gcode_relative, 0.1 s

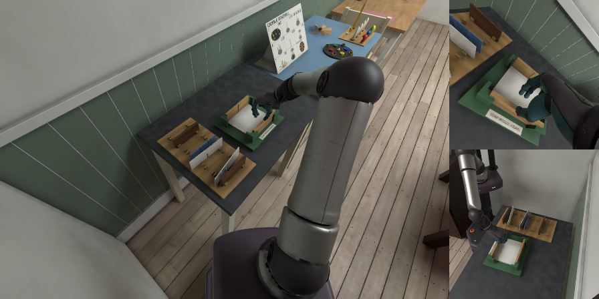R 646 -37 105, -1 -1 -100, 64 76 -1, 26, tips 15 26 125, 24 67 125, 6 68 126, -10 40 66, -21 40 59. Camera 16 150 731, 58 -2 -81, -4 -100 0

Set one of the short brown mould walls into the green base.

G91 G1 X-3.8 Y26.9 Z0.8 A0.1 B0.0 C-0.5 S26.5
